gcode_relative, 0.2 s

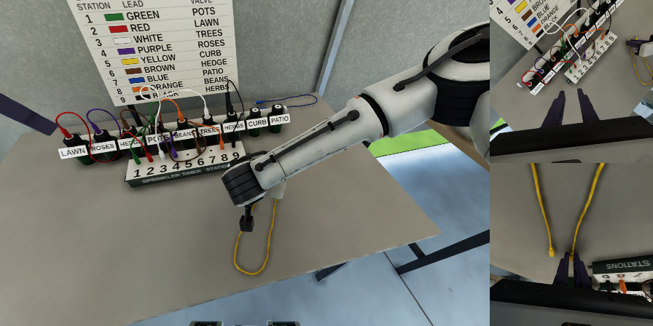R 488 -53 23, 60 -21 -77, 33 95 0, 11. L 428 367 270, 31 -15 -94, -43 -90 0, 32. Base. Head 0 50. Camera 147 0 494, 64 0 -76, 0 -100 0

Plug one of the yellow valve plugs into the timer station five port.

T1 G91 G1 X2.6 Y5.2 Z21.9 A1.4 B3.0 C-5.2 S0.4
